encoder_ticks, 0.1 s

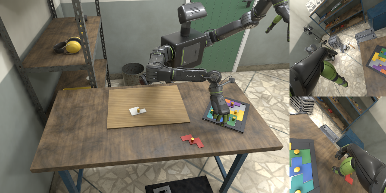R joints 107 44 -97 88 71 -77 58, 598 -257 940, -3 -3 -100, 97 -23 -2, 30, tips 15 24 125, 23 69 125, 7 69 125, -10 40 66, -21 39 60. L joints 129 16 -66 48 75 -109 30, 532 149 1264, 0 -1 -100, -100 0 0, 96, tips 15 12 123, 21 -106 124, 4 -106 125, -13 -107 122, -28 -104 102. Torso joints 281. Base. Camera 989 -946 1687, -64 41 -64, 54 84 -1
3269,2551,940,3049,2852,1169,2710,30,15,24,125,23,69,125,7,69,125,-10,40,66,-21,39,60,3511,2228,1293,2591,2900,814,2390,96,15,12,123,21,-106,124,4,-106,125,-13,-107,122,-28,-104,102,281,0,0,2048

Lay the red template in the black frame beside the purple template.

3241,2640,983,3024,2951,1270,2401,29,15,24,124,24,70,125,7,69,125,-10,40,66,-21,39,59,3511,2228,1292,2590,2899,814,2389,96,15,12,123,21,-106,124,4,-106,125,-13,-107,122,-28,-104,102,281,0,0,2048
